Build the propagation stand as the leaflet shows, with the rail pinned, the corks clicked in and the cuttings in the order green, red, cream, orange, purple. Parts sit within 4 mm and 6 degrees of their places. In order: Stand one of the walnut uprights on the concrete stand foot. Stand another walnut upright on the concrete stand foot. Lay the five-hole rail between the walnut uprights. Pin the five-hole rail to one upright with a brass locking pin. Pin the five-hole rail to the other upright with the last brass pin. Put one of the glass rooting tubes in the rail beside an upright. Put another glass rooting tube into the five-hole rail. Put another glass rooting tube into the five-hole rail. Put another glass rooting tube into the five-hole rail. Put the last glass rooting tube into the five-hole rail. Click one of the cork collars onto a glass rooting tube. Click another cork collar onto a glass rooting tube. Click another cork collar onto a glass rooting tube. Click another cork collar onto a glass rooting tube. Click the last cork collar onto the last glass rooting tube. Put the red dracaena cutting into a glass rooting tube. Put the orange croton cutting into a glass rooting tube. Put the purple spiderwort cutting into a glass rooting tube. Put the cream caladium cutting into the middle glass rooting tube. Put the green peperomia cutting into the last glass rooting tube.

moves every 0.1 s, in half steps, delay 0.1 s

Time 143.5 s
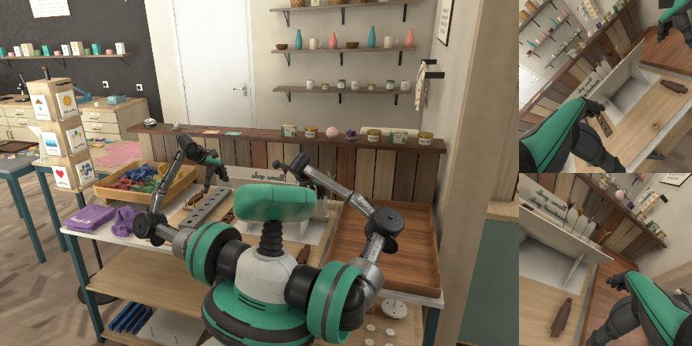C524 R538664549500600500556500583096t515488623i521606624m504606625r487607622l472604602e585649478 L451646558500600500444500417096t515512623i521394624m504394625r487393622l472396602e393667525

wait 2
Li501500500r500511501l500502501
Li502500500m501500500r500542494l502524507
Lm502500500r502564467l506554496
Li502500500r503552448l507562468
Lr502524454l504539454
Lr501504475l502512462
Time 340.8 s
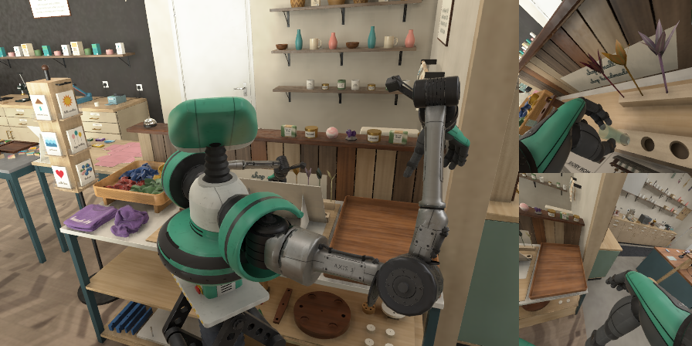C524 R587581432485596522585501553096t515488623i521606624m504606625r487607622l472604602e558608370 L515701643500600500524500403022t515472625i524435625m506435625r490460566l479461560e449634576

Lt500499500i500499500m500501500
Lt501491497i499502499m500503498r500500499l500500499
Lt502481494i499505498m500507497r500500497l501500497
Lt502477492i498510497m500509496
Lt501480494i498511497r500500497l501499497
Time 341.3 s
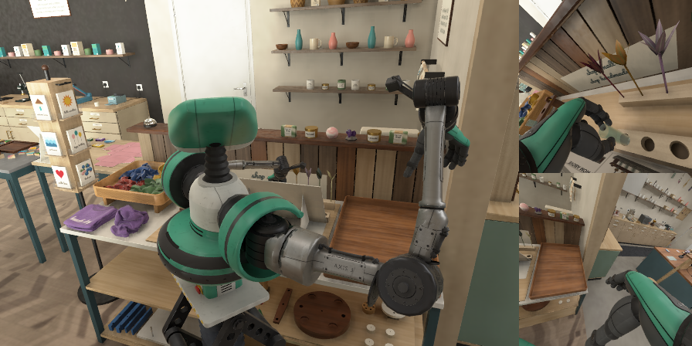C524 R587581432485596522585501553096t515488623i521606624m504606625r487607622l472604602e558608370 L515701643500600500524500403018t516469624i524436625m506436625r490460564l479461557e449634576

Lm499510496r500500497l501499497
Lt501482494
Lr500500497l500500498
Lt501484495i499509497m500508497r500500497l500500498
Lt501488496i499507498m501506498l500500498
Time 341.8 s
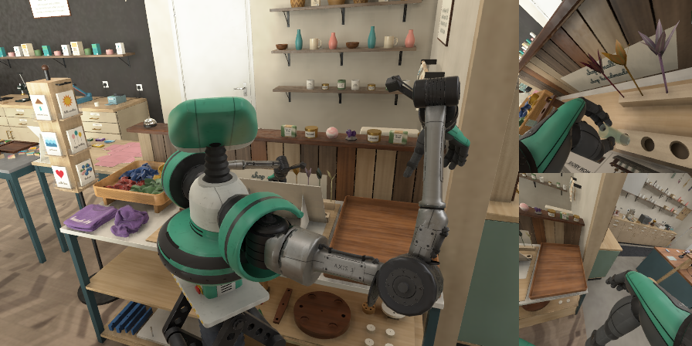C524 R587581432485596522585501553096t515488623i521606624m504606625r487607622l472604602e558608370 L515701643500600500524501403017t515469624i523436625m505437625r490460560l479460554e449634576

Lr500499497l500499498
L500486500
L500466500t501487496l500499499
L500450500
L500446500r499499499l500499499
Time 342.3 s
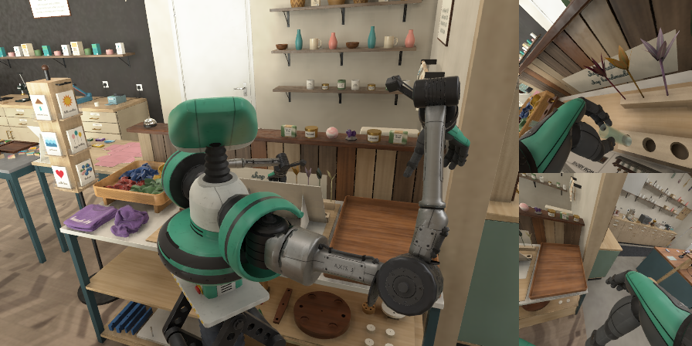C524 R587581432485596522585501553096t515488623i521606624m504606625r487607622l472604602e558608370 L515695643500600501524501403018t515469624i524436625m507437625r490459557l479459552e447632577

L504440501500506500500e491474507
L512428500502514498500e487470508
L519416497504520499500e485470508
L530410493506528499500
L534406493509534497500
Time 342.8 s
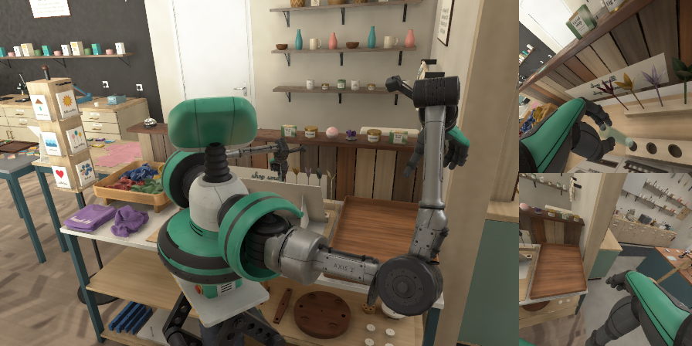C524 R587581432485596522585501553096t515488623i521606624m504606625r487607622l472604602e558608370 L520674643501600504509504401018t515469624i524436625m507436625r490458556l478458551e444625579

L534408493510536500500
L532410491510534502500
L534406489510534502500
L532402491510536502500
L527400494510534504500
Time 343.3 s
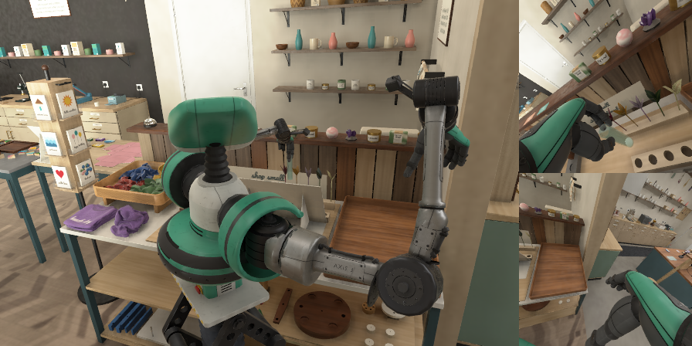C524 R587581432485596522585501553096t515488623i521606624m504606625r487607622l472604602e558608370 L528651641503599512479512403018t515469624i524436625m507437625r490458556l478458551e443620579

L523398498509532506500e510468500
L518398501509532506500e514464500
L511410506507528505500e512470498
L505432507505522505500t501486496m499507497r500499500
L501456506504514503500
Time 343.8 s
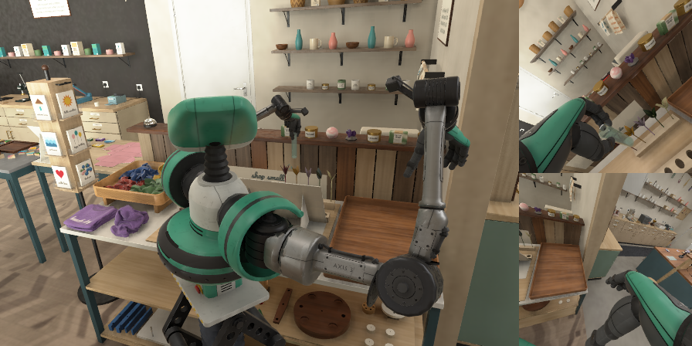C524 R587581432485596522585501553096t515488623i521606624m504606625r487607622l472604602e558608370 L533624642502598519450517415018t515469624i524436625m506437625r490458556l478458551e447610579

L499482504t501485496i499508498
hold
hold
Lt501487497i499507498m500506498
hold
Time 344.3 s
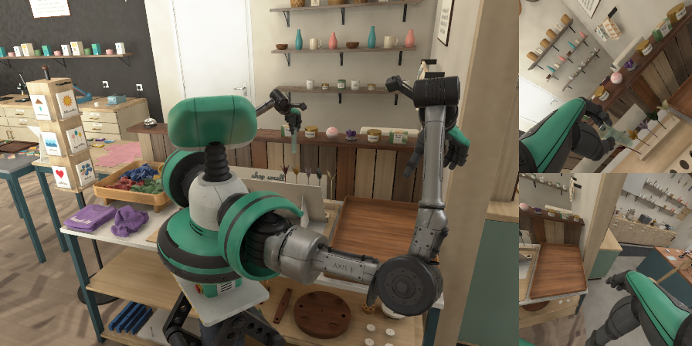C524 R587581432485596522585501553096t515488623i521606624m504606625r487607622l472604602e558608370 L533621643502598520448518416018t515469624i524436625m506437625r490457556l478458551e447610579

hold
L498500500
hold
hold
hold
B498502500
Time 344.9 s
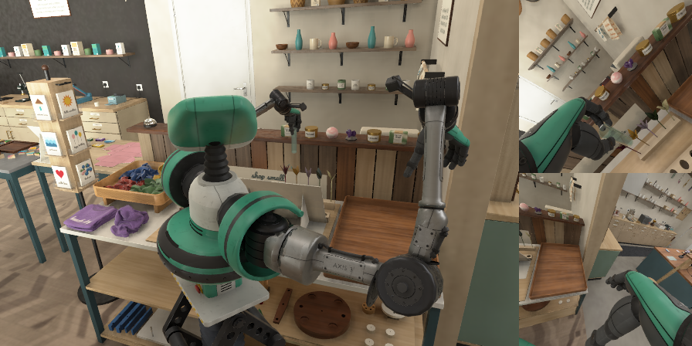C524 R587581432485596522585501553096t515488623i521606624m504606625r487607622l472604602e558608370 L533622643502598520448518416018t515469625i524436625m506437625r490457556l478458551e447610579

B490506499
B480512497
B471518496
B465522496
B461524495
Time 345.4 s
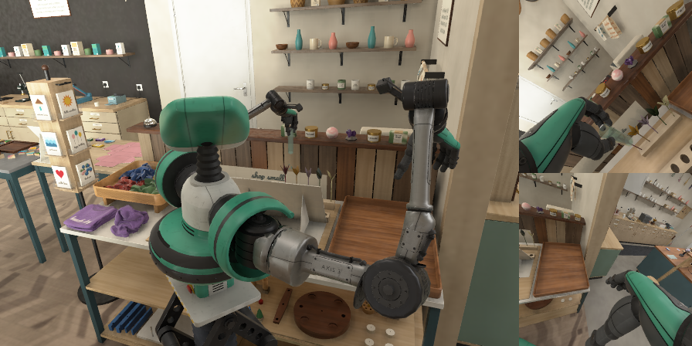C524 R577582431485596522585501553096t515488623i521606624m504606625r487607622l472604602e543608369 L524622642501598520447518417018t515469625i524436625m506437625r490457556l478458551e434610580

B460525495
B462524495
B468520496
B476515497
B485509498
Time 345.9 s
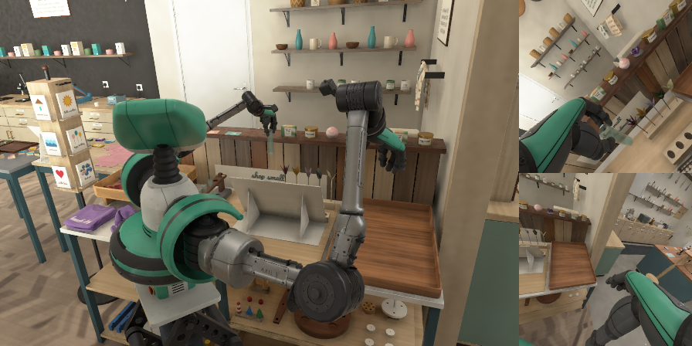C524 R552581429486597522586501551096t515488623i521606624m504606625r487607622l472604602e523608368 L504621641503598520446518418018t515469625i524436625m506437625r490457556l478458551e417610580

B493504499
Lt500487496 B494506499
B489514498
B483522497
B478527497
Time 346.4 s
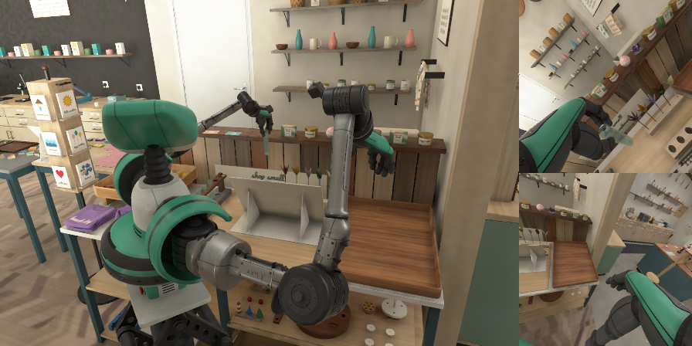C524 R547582429485596523586502550096t515488623i521606624m504606625r487607622l472604602e511608370 L499622642502598520445518418018t514469624i524436625m506436625r490457556l478458551e407610583

B474531496
B473533496
B474532496
B476528496
B480523497
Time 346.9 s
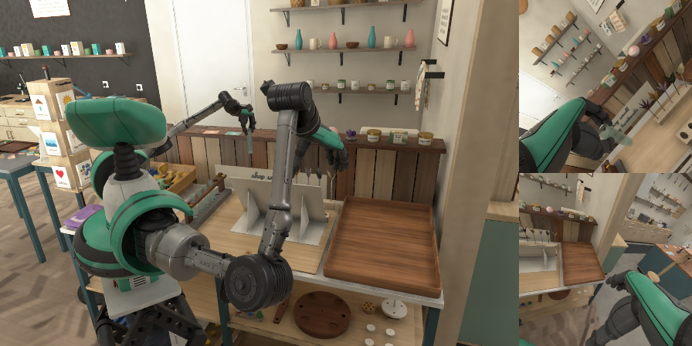C524 R522581436487597522587501549096t515488623i521606624m504606625r487607622l472604602e489608376 L478622650503598520444518419018t514469624i524436625m506436625r490457556l478458551e388610591

B486517498
B493509499
B496505499
B492509499
B486516498
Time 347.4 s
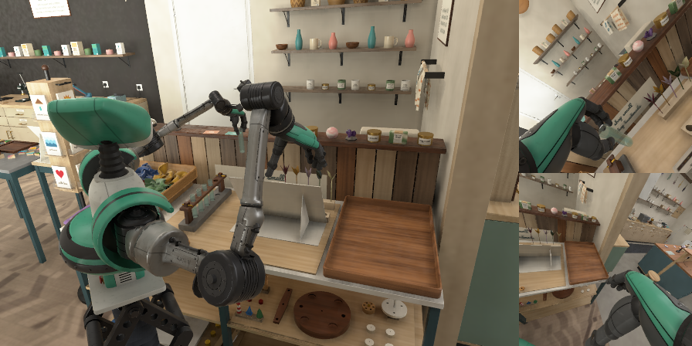C524 R514581439487597522587501549096t515488623i521606624m504606625r487607622l472604602e482608378 L471622652503598519444518419018t514469624i524436625m506436625r490457556l478458551e383610593

B480522497
B475528496
B472531495
B472532495
B474530496
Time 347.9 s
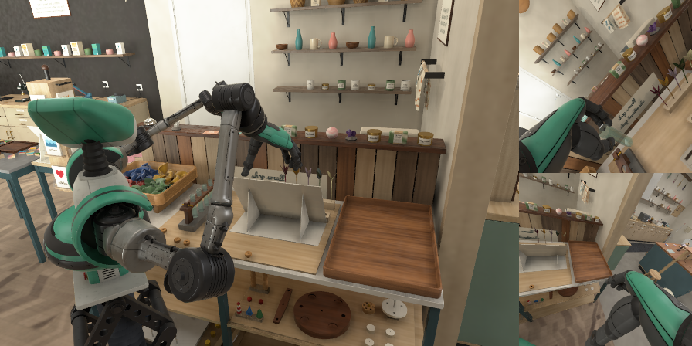C524 R495581443487597523588501547096t515488623i521606624m504606625r487607622l472604602e460608384 L455621658503598519443518420018t514469624i524436625m506436625r490457556l478458551e364610601

B477526497
B481520497
B488514498
B495507499
B497506499
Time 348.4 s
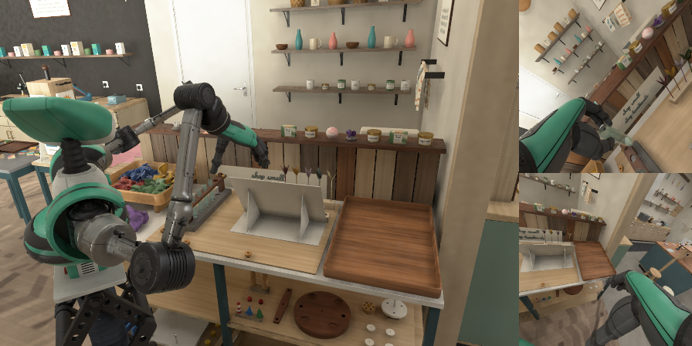C524 R481581447487597523589501546096t515488623i521606624m504606625r487607622l472604602e448608387 L444621662504598519442518421018t514469624i524436625m506436625r490457556l478458551e354610605

B494513499
B491522498
B488530497
B485536497
Lt502488496i498508497 B483540496
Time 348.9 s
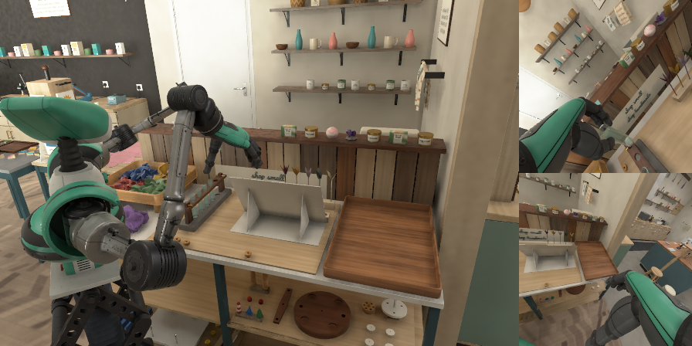C524 R473581453487596523589501546096t515488623i521606624m504606625r487607622l472604602e436608396 L437621668503598520441518421018t514469624i524436625m506436625r490457556l478458551e344610615

B484540496
B485537496
B487532497
B489527497
B492519498
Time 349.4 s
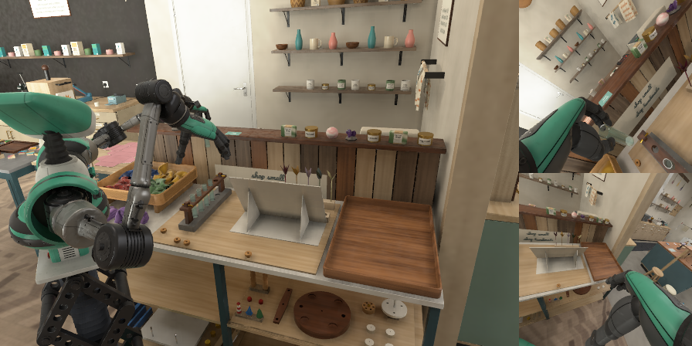C524 R457581466488597523589501545096t515488623i521606624m504606625r487607622l472604602e422608407 L424622681504598519440518422018t515470624i523437625m506437625r490457556l478458551e332610626

hold
hold
hold
hold
hold
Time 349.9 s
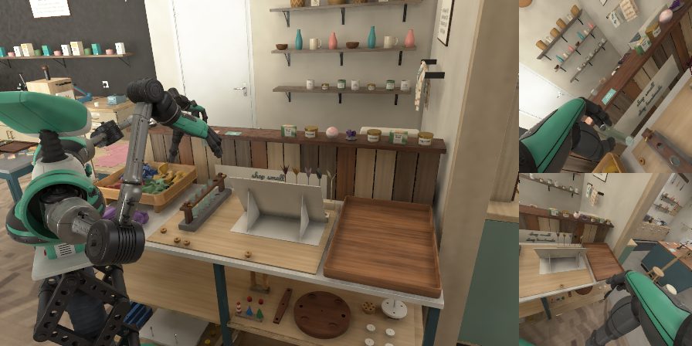C524 R453581468488596523590501544096t515488623i521606624m504606625r487607622l472604602e417608410 L421622684504598519440518422018t515470624i523437625m506437625r490457556l478458551e328610630

hold
hold
Lt500487496i499507498m500505498
hold
hold
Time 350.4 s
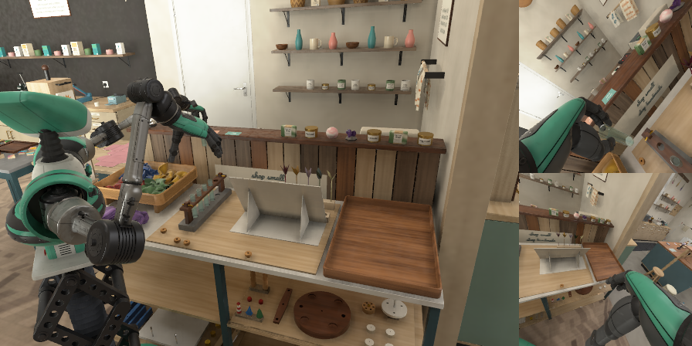C524 R453581469488597523590501544096t515488623i521606624m504606625r487607622l472604602e417608410 L420622684504598519440518422018t515470624i523437625m506437625r490457556l478458551e328610630

hold
R498504502 L498506502e504512500
R498518502e502518500 L498520502e510536501
R502534502e504534502 L502534500e514556501
R504544500e504544500 L504546500e512566501
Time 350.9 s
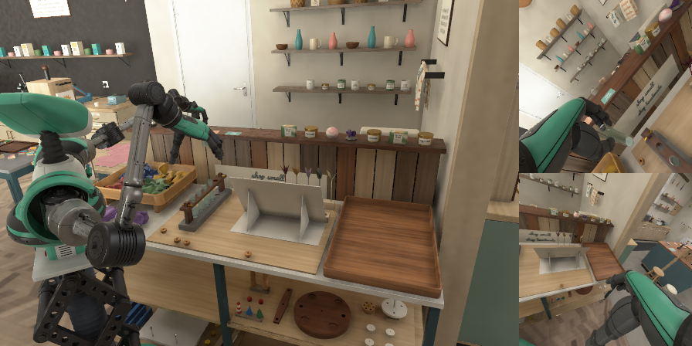C524 R453584469488597523590501544096t515488623i521606624m504606625r487607622l472604602e417612409 L420625684504598519440518422018t514470624i523437625m506437625r490457556l478458551e330617630

R504548498e498544496 L502548500e510564503
R502542500e500540496 L500542500e508556502
R498534500e504536500 L498534500500500502500e508548502
R498536500500500502500e506538502 L498536500e510550503
R500538500e508540502 L500538498e510554503
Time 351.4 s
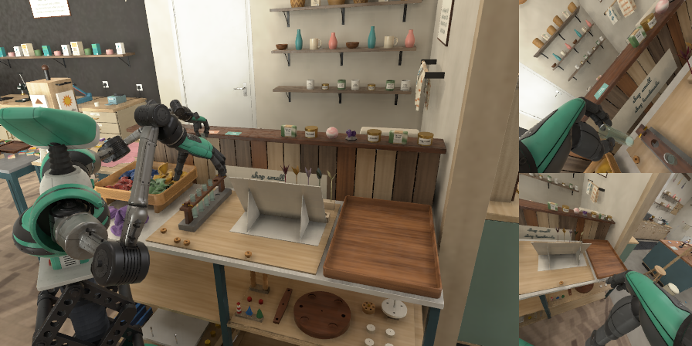C524 R454595469488597523590501544096t515488623i521606624m504606625r487607622l472604602e418621409 L421636684503598519440517422018t514470624i523437625m506437625r490457556l478458551e332630630

R502538500e508540502 L502538498e508552502
R500538498e506540500 L502536500e508550502
R498536500e504536498 L500534500e508550504
R498536500e504538498 L498536500e508556504
R498538498e506542500 L498538500e510562505
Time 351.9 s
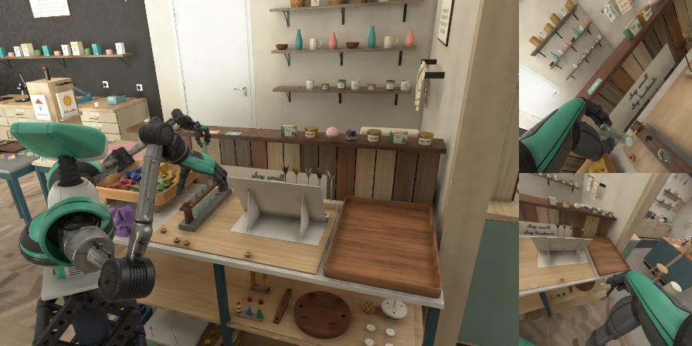C524 R454607469487596523590502544096t515488623i521606624m504606625r487607622l472604602e419634409 L421648684503598519440517422018t514470624i523437625m506437625r490457556l478458551e334647631

R498536498e512544505 L500534500e514562503
R498526498500500498500e517538511 L498524500500500500500e518556503
R496510500e510520507 Le514536499
Re502506500 L498496498
R496496498
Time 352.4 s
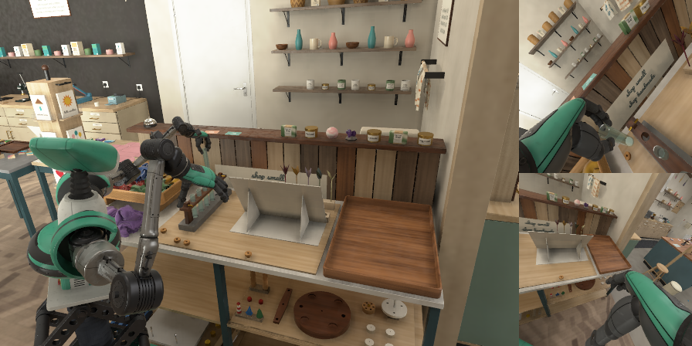C524 R453614469488597523590501544096t515488623i521606624m504606625r487607622l472604602e422642410 L421655684503598519440517422018t514470624i523437625m506437625r490457556l478458551e338659632

hold
hold
hold
E490497
L498502500500500498500 E465491
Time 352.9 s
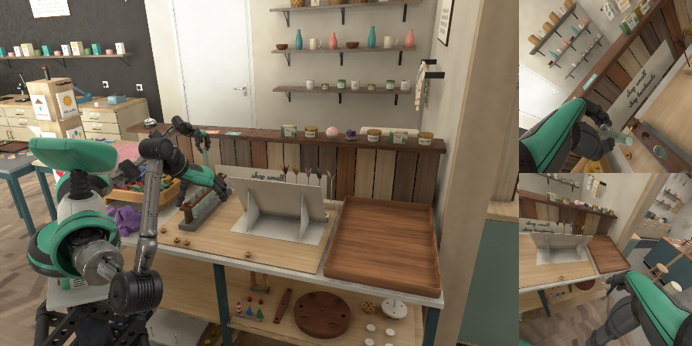C524 R453613468488597523590501544096t515488623i521606624m504606625r487607622l472604602e422641410 L421654684503598519440517422018t514470624i523437625m506437625r490457556l478458551e338659632

L498500500 E432483
E403476
E389472
E393473
E417479
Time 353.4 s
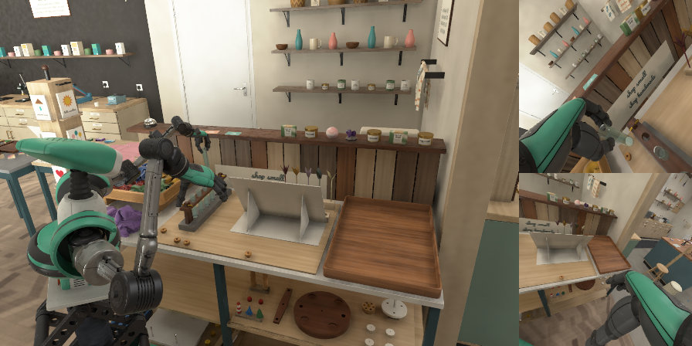C524 R453613468488597523590501544096t515488623i521606624m504606625r487607622l472604602e422641410 L421654684504598519440518422018t514470624i523437625m506437625r490457556l478458551e337659632

E450487
hold
hold
hold
hold
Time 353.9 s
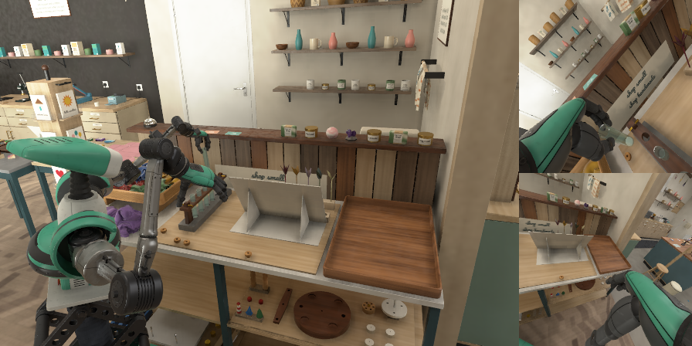C524 R453613468488597523590501544096t515488623i521606624m504606625r487607622l472604602e422641410 L421654684504598519440518422018t514470624i523437625m506437625r490457556l478458551e337659632

hold
hold
L506504498503508501500
L512508497506518501500
L521514495506526501500
L525520495507530500500
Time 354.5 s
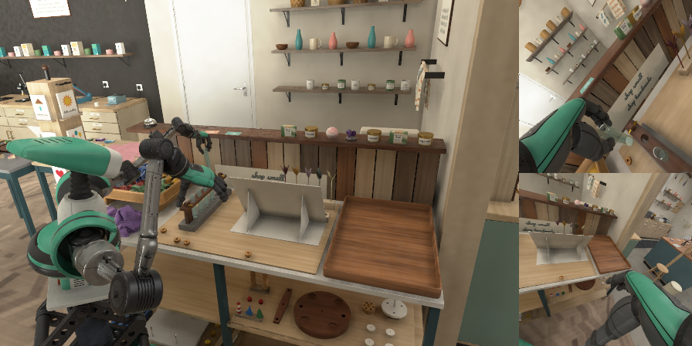C524 R453613468488597523590501544096t515488623i521606624m504606625r487607622l472604602e422641410 L423656683506597522431520430018t514470624i523437625m506437625r490457556l478458551e337660632

L527526494508530502500t502486496m500506497
L524532493508528502500i499508497
L518538495504520499500t502487497i499507498m500506498
L506540498502510499500
L500536500502504499500
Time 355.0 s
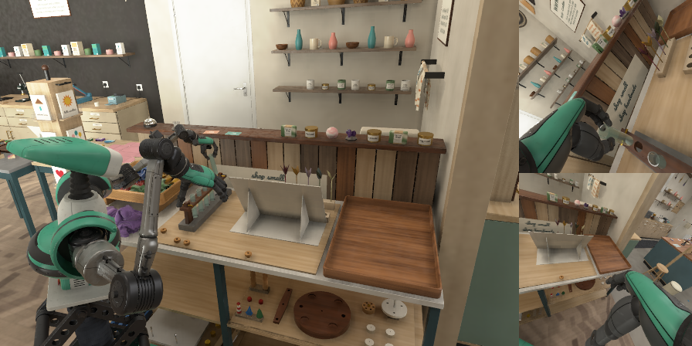C524 R453614468488597523590501544096t515488623i521606624m504606625r487607622l472604602e422641410 L429665682510596525418522447018t515470624i523437625m506437625r490457556l478458551e334664632

L500528500
L500516500
hold
hold
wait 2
L497508499499500503500
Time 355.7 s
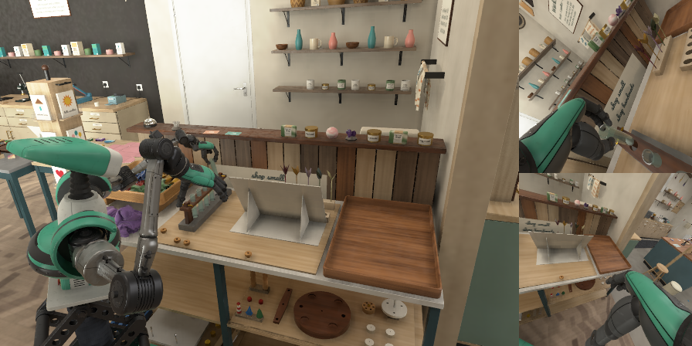C524 R453614468488597523590501544096t515488623i521606624m504606625r487607622l472604602e422641410 L429669682510596526418523448018t515469624i524436625m506437625r490457556l478458551e333666631

L494516499502498506500
L496516498
L499512498
L499508498498500501500
L499502498496500501500
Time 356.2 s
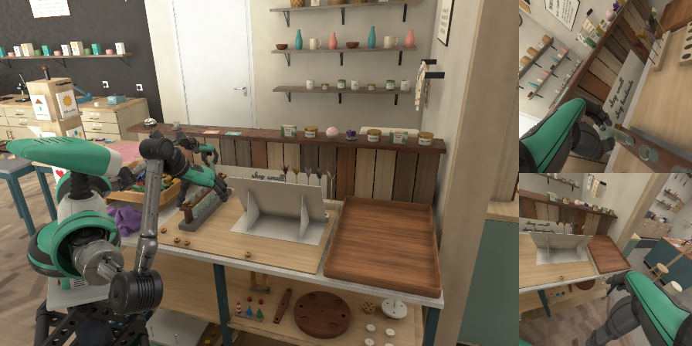C524 R453614468488597523590501544096t515488623i521606624m504606625r487607622l472604602e422641410 L428673682507596526418521447018t515469624i524436625m506437625r490457556l478458551e332667631

L499498503492500503500
L501498509489500505500
L507498517483500507500
L511500527477500509500t500487496
L513502530475500510500t500486496i499508498
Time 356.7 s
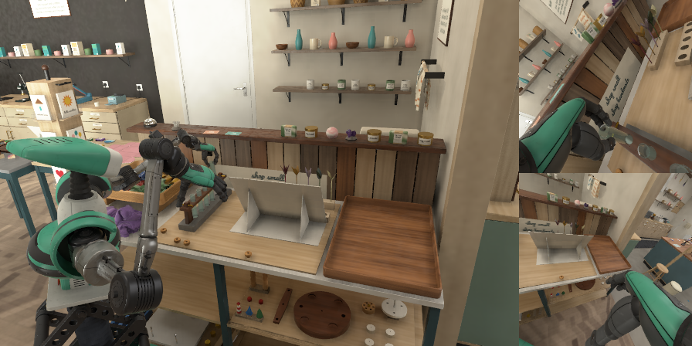C524 R453614468488597523590501544096t515488623i521606624m504606625r487607622l472604602e422641410 L429673684504598517417513446018t515469624i524436625m506437625r490457556l478458551e337665631

L514506527477500509500t500484495i499509497m500507497
L508510516486500505500t501482494i499510497m500508497
L503512505497500502500t502481493m500509496
L498510501t502484495i498508497m500507497
Lt501488497i498507498m500506498r500499499
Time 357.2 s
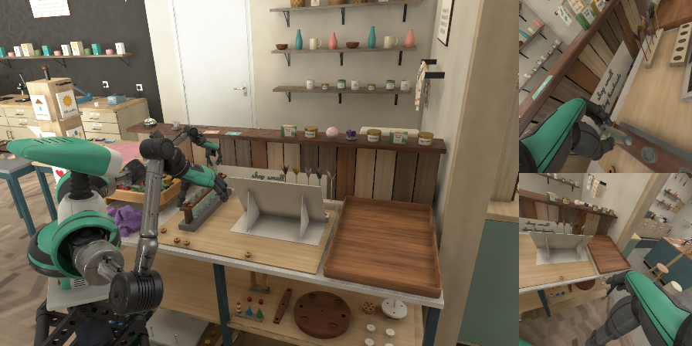C524 R453614469488597523590501544096t515488623i521606624m504606625r487607622l472604602e422641410 L431675689498600501416499445017t514469624i524437625m506437625r490457556l478458551e349658629

hold
hold
L500520500t501487496
L497542499
L498550501
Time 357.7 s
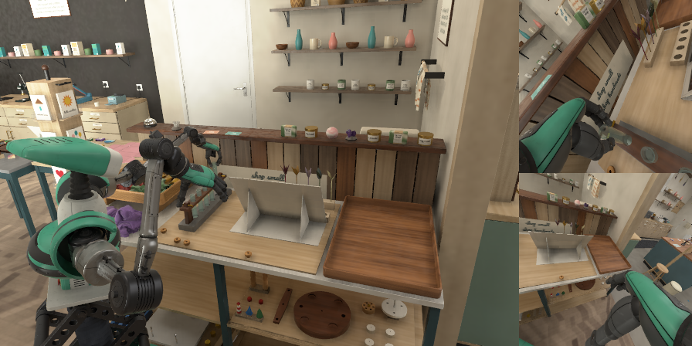C524 R453614468488597523590501544096t515488623i521606624m504606625r487607622l472604602e422641410 L431679689498600501417499445018t514470624i524437625m506437625r490457556l478458551e348661629

L498548501501500497500
L500548500
L500546500
L500528500
hold
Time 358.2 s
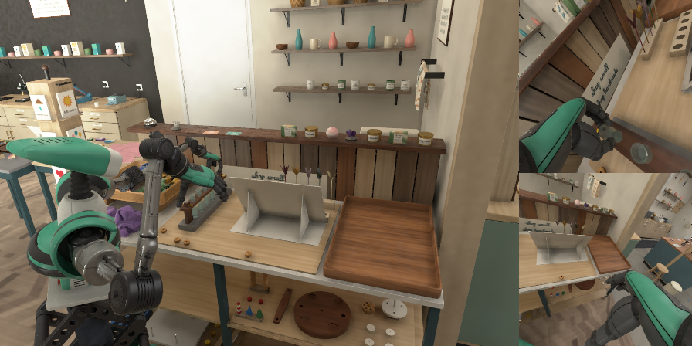C524 R453614469488597523590501544096t515488623i521606624m504606625r487607622l472604602e422641410 L431691689499600501417500445018t514469624i524437625m506437625r490457556l478458551e345666628

hold
hold
hold
hold
L498498501
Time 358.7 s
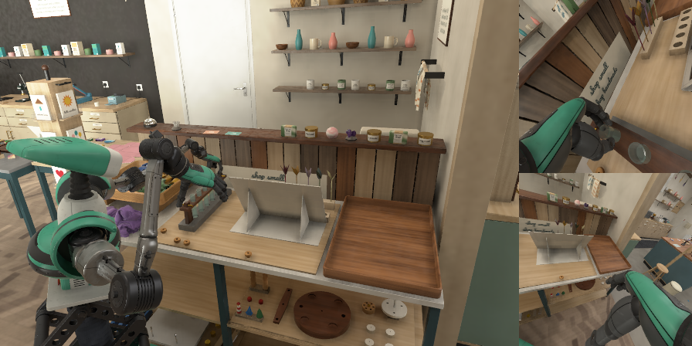C524 R453614468488597523590501544096t515488623i521606624m504606625r487607622l472604602e422641410 L431692689499600501417500445018t514469624i524437625m506437625r490457556l478458551e345667628

hold
hold
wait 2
L502500499499502503500
hold
L502504499
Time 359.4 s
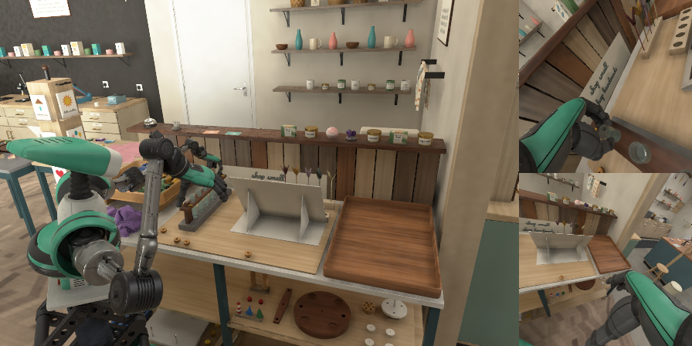C524 R453614468488597523590501544096t515488623i521606624m504606625r487607622l472604602e422641410 L431692689498600501416499445018t514469624i524437625m506437625r490457556l478458551e345666628

L499508498
L499508498
L500508500
L500508500
L500506500
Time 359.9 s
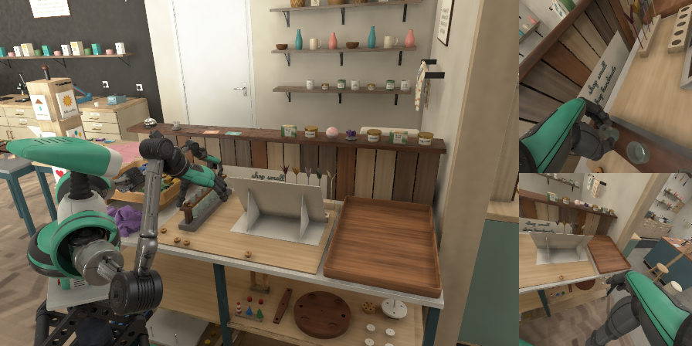C524 R453614469488597523590501544096t515488623i521606624m504606625r487607622l472604602e422641410 L431695689498600501416499446018t514469624i524437625m506437625r490457556l478458551e345667628

hold
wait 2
L500502500t501494499i499504499m500503499
Lt500500501i500500501m500501500
Lt500501500i500499500m500499500
Lt500501500i500498500m500498500
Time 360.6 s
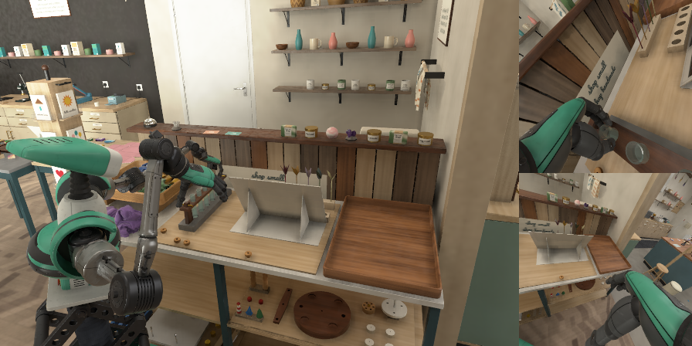C524 R453614468488597523590501544096t515488623i521606624m504606625r487607622l472604602e422641410 L431695689498600501416499446020t514471625i524436626m506437625r490457556l478458551e345667628

Lt500501499i500497499m500497500
Lt500502500i500497500m500497500
L500500500t500508499i500492500m500492500r500502504l500501503
Lt501508500m500492500
Lr500502507l501502506
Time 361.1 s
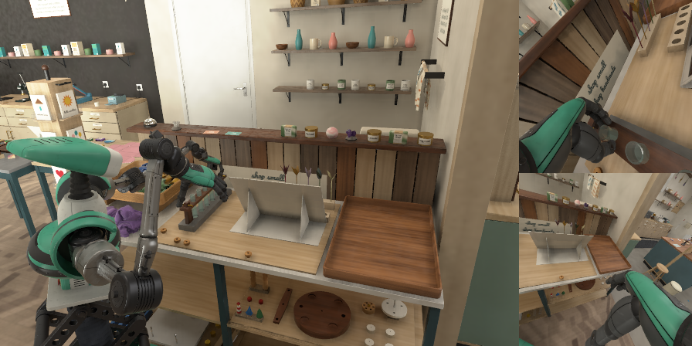C524 R453614468488597523590501544096t515488623i521606624m504606625r487607622l472604602e422641410 L431695689498600501416499446031t514476624i524430625m506430625r490458557l478459552e345667628

Lr500500504l500501503
Lm501499500r500500504
Lr500500502l500500502
Lr500500502
Lr500500502
Ll501500502
Lr500501501
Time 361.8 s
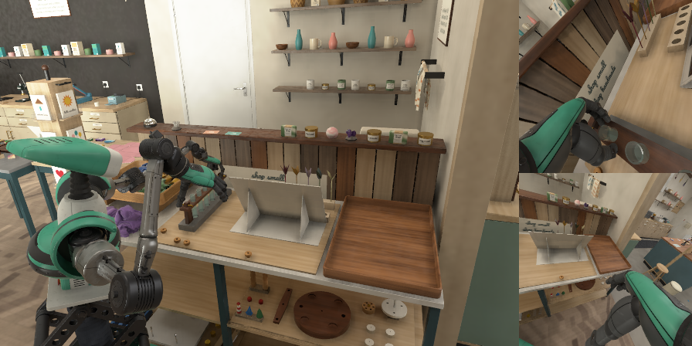C524 R453614468488597523590501544096t515488623i521606624m504606625r487607622l472604602e422641410 L431695689498600501416499446039t515481624i524427625m507426625r490459565l479460559e345667628

Lr500501501
L500486500
L499464498
L491446504501498497500
L477440513502492496500
L463458528503484493500
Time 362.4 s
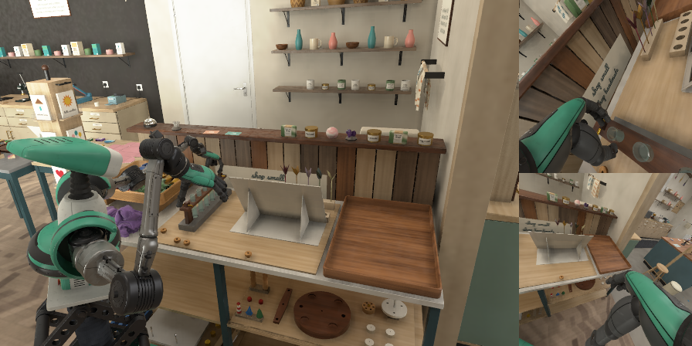C524 R453614468488597523590501544096t515488623i521606624m504606625r487607622l472604602e422641410 L429685690499600502418500443039t515480624i524427625m507426625r490460566l479460559e344664629

L449488549502474492500
R498500501 L446522559502468492500
L453546559499466496500
L461562553496468498500e486508500
L465572548497466499500e493508497
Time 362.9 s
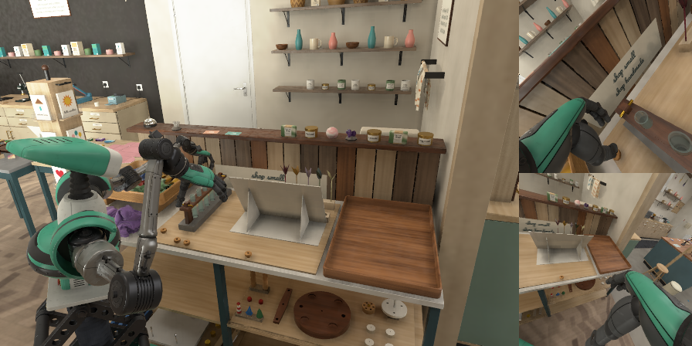C524 R453614469488597523590501544096t515488623i521606624m504606625r487607622l472604602e421641410 L416692704504600502437504423039t515480624i524427625m507426625r490460566l479460559e337666630

Re501500502 L467578544498466504500e505510494
L467582537496468505500
L471578529498474504500
L482566520499480506500
L488542511501486504500
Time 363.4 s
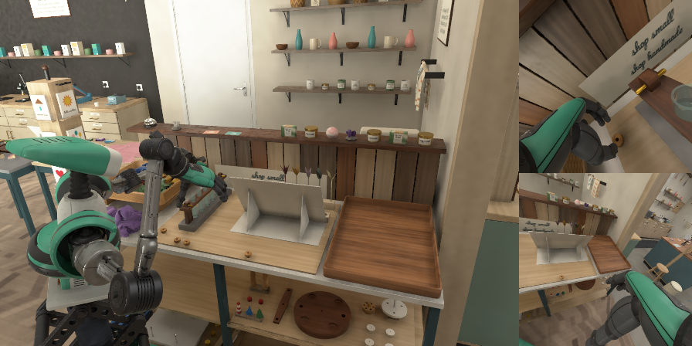C524 R453614469488597523590501544096t515488623i521606624m504606625r487607622l472604602e421641410 L408711713501600500458500409039t515480624i524427625m507426625r490460566l479460559e339669629

L497516502
L498502501500498500500
hold
L500500500
L499510498t500502500i500497500m500498500
